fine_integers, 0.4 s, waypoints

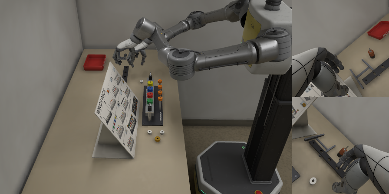R 682 -252 114, 2 1 -100, 96 26 2, 44, tips 14 21 134, 26 81 136, 7 81 135, -11 44 71. L 729 -34 249, -1 -1 -100, -100 10 1, 43, tips 14 -21 134, 26 -81 135, 6 -81 135, -11 -43 71. Base. Camera 582 1278 988, 3 -80 -59, -100 -3 0
68186,-25246,11351,19004,24912,332,4361,1366,2086,13440,2593,8055,13550,668,8079,13511,-1057,4354,7140,72893,-3364,24905,20993,-23187,-44,4344,1374,-2122,13424,2575,-8081,13526,636,-8090,13492,-1072,-4312,7122,0,0,0

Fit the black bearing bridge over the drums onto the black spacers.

73605,-32486,7224,21113,23159,137,4379,1392,2061,13443,2591,8061,13548,665,8055,13507,-1057,4365,7088,76355,-8114,13672,22235,-22195,4,4363,1400,-2098,13427,2573,-8085,13524,634,-8095,13488,-1074,-4311,7131,-3,16,1
